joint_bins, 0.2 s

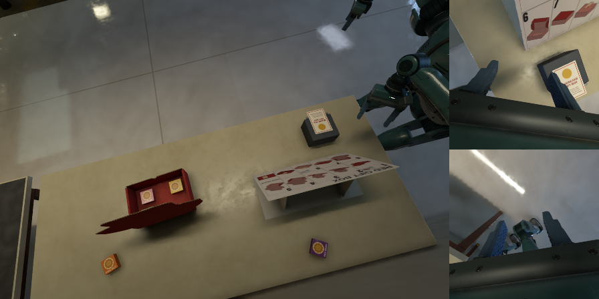R joints 122 80 -103 131 -83 98 -105, 344 -325 144, 16 -7 -98, -42 -91 0, 60. L joints 128 47 -105 120 -79 106 -47, 387 244 206, 17 37 -91, 91 -41 0, 82. Torso joints 300. Base. Camera 864 643 962, 9 -37 -93, -100 0 -10

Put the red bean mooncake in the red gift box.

128 128 128 128 128 128 127 138 128 127 128 128 128 128 128 190 128 127 147 117
